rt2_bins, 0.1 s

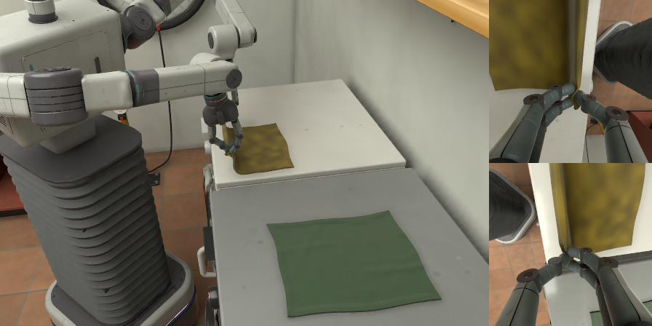R 451 212 931, 9 14 -99, 71 68 16, 0, tips 0 -9 146, 12 4 147, -12 3 146. L 304 366 930, -3 -3 -100, -72 -69 4, 0, tips 0 13 146, 12 -2 146, -12 -1 146. Camera 1121 -531 1559, -53 63 -57, 79 61 -5

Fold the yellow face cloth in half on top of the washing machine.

0 140 138 129 135 125 130 254 128 128 128 128 128 128 128 128 128 138 139 130 130 126 129 255 128 128 128 128 128 128 128 128 128
